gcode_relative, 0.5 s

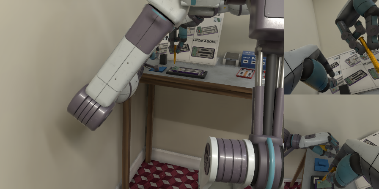R 589 257 941, 4 8 -100, 60 79 9, 0, tips 22 46 153, 25 69 155, 9 56 79. L 672 355 903, 88 -31 -36, -41 -10 -91, 0, tips 22 -45 154, 25 -71 155, 9 -55 93. Base. Camera -817 214 1254, 92 13 -37, 15 -99 3

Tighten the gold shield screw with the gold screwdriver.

T1 G91 G1 X0.3 Y1.0 Z-1.4 A0.4 B-0.4 C7.9 S0.0
T2 G91 G1 X0.0 Y0.0 Z0.0 A0.0 B0.0 C0.0 S0.6
